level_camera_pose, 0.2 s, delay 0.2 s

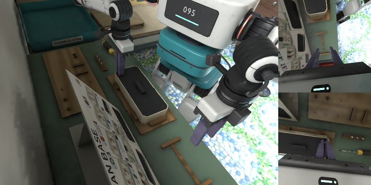R -35 523 591, 0 100 0, -47 0 88, 8. L 212 429 243, 0 100 0, 88 0 47, 45. Base. Camera 583, 7 74 67, 100 -9 0
R491631398500600500453500588008 L553607311500600500588500547045 B500500500

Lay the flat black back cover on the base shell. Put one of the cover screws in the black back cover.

R491631398500600500453500588000
